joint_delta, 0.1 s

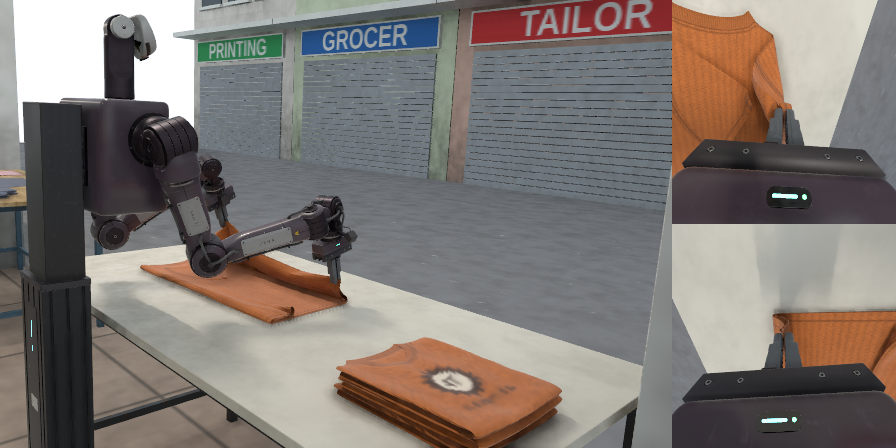R joints 18 -6 22 96 -39 -102 -77, 547 -283 76, 21 2 -98, -98 -7 -21, 4. L joints 7 8 -5 120 -8 -106 -71, 504 230 158, 37 14 -92, 92 7 38, 4. Torso joints 750. Base. Camera -579 -1485 524, 67 72 -18, 74 -67 5

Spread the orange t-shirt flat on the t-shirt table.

R467487511540490516495496 L441503501555519509542502 B500500500
